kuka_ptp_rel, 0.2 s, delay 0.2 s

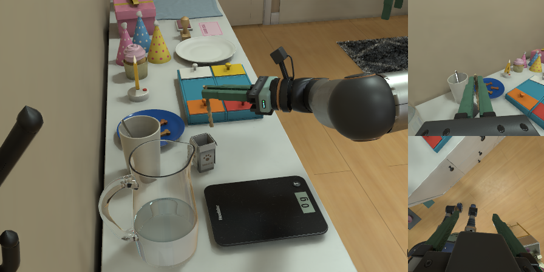R joints 104 40 -81 108 -74 103 -109, 388 -151 273, 0 0 -100, 0 -100 0, 80. L joints 88 52 -118 110 -10 -74 -65, 601 302 188, 95 27 -15, 27 -96 0, 8. Torso joints 364. Camera 100 989 679, 49 -65 -58, -81 -59 -1

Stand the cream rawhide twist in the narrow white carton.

L: PTP_REL {A1 -0.28, A2 0.51, A3 -0.09, A4 -1.09, A5 -0.61, A6 1.40, A7 0.50}
L: GRIP(6.7)
